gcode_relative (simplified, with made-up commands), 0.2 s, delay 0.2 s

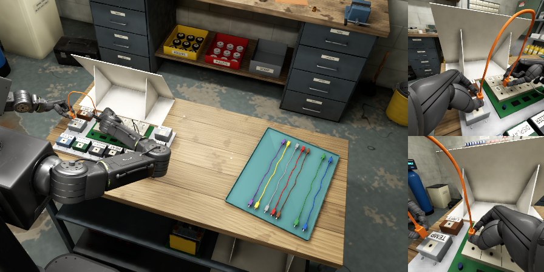R 559 41 89, 4 69 -72, 100 -1 5, 0, tips 14 31 104, 13 48 105, 6 37 52, -8 36 47, -18 35 43. L 526 152 98, -1 -70 -72, -100 0 2, 1, tips 12 -31 105, 13 -50 105, 6 -38 53, -9 -36 47, -19 -35 43. Base. Camera -352 -693 1214, 65 18 -74, 32 -95 5

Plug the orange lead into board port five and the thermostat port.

T1 G91 G1 X-1.0 Y-0.3 Z-5.4
T2 G91 G1 X0.2 Y0.0 Z-4.4 A0.0 B0.0 C0.0 S0.0
